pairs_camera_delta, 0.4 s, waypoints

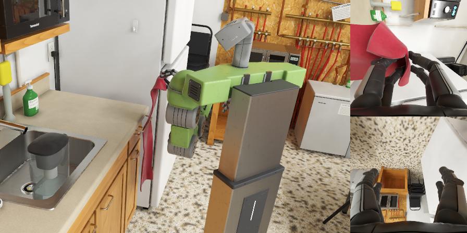R 356 -39 2016, -8 52 85, -99 -10 -3, 126, tips 18 -74 147, 18 74 147, -18 74 147, -18 -74 147. L -62 -208 1801, -95 -32 5, 27 -86 -43, 2, tips 18 3 147, 18 -15 148, -18 -4 147, -18 9 146. Camera 1709, 10 -91 -41

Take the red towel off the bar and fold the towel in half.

R: position x=+0 y=+0 z=+0 rotation rx=+0.1 ry=+0.0 rz=+0.0 middle middle_x=+0 middle_y=+0 middle_z=+0 ring ring_x=+0 ring_y=+0 ring_z=+0 | L: position x=-137 y=-80 z=-9 rotation rx=-2.8 ry=+10.0 rz=-3.9 grip=-2 thumb thumb_x=+0 thumb_y=-25 thumb_z=-16 index index_x=+0 index_y=+40 index_z=-24 middle middle_x=+0 middle_y=+36 middle_z=-25 ring ring_x=+0 ring_y=-35 ring_z=-23
